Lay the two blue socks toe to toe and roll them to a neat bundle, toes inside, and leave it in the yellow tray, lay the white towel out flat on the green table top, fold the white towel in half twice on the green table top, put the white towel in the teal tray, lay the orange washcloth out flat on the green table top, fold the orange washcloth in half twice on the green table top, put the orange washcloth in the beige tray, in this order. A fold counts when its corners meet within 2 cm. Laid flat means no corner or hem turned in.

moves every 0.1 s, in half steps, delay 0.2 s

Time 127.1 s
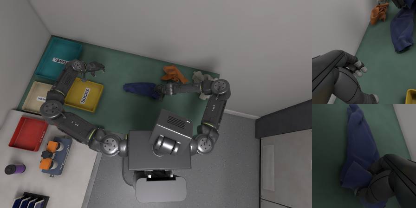C571 R535791361516598485431522569005t513530604i517547605m503547605r489543603l477544592e608703336 L435765384508600505417509445045t513490604i518432605m503432605r490432602l477430592e403705300

R479488513470490468500
R476492515470490468500t501512496i500493498l500499500
R476496515470490468500t500510497i500494498
R476498515471488467500t500509497m500498499r501498500
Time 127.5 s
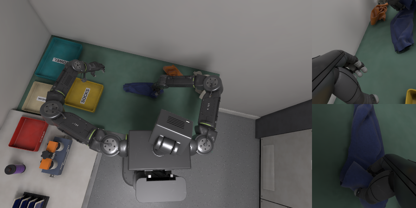C571 R533789363534589471434545560005t513529604i517547605m503546605r489542603l477543592e597700340 L435765384508600505417509445045t513490604i518432605m503432605r490432602l477430592e403705300

R478502514471488467500t500507498i500495499
R478502514473488465500t500506498i500496499
R478506514473488465500
R478510514473486465500t499505499i500497499m500499500
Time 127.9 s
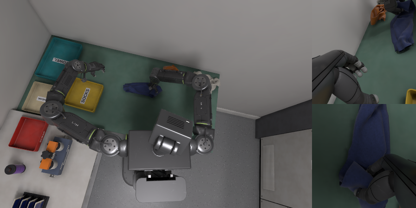C571 R530789366551576459441565547006t513528605i517547606m503546605r489541603l477542592e583704343 L435765384508600505417509445045t513490604i518432605m503432605r490432602l477430592e403705300

R478510511477488470500e382544483
R484506506486492480500
Rt499505499l500499500
Rr500499499
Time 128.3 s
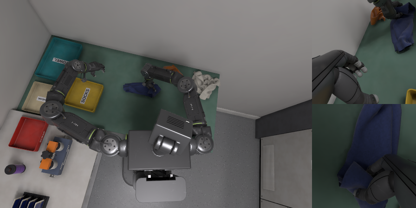C571 R527790368566558453452581533006t513527605i517547606m503546605r490541603l477542592e566711342 L435765384508600505417509445045t513490604i518432605m503432605r490432602l477430592e403705300

Rt499504499
hold
Rr500499500
hold
